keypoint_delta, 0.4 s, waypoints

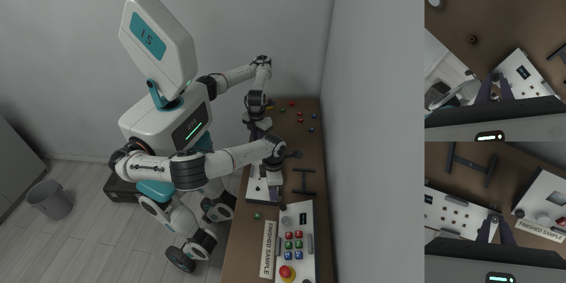R 101 815 569, 0 100 0, -4 0 -100, 22. L 81 815 838, 0 100 0, 66 0 -75, 22. Base. Camera 868, -11 67 74, 99 16 0

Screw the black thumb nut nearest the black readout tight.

R500500500524500475472500524 L500500500465500500536500500 B500500500
